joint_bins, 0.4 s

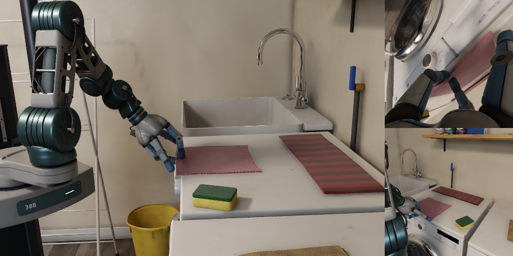R joints -15 -99 10 140 39 12 57, 286 403 17, 47 44 -76, 57 51 65, 3, tips 0 -10 159, 124 0 138, 0 12 159, -124 0 138. Torso joints 518. Camera 1127 -386 430, -67 69 -27, 72 69 -3

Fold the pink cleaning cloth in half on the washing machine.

132 159 119 104 95 161 91 0 128 129 127 125 128 131 128 125 126 131 128 131 128
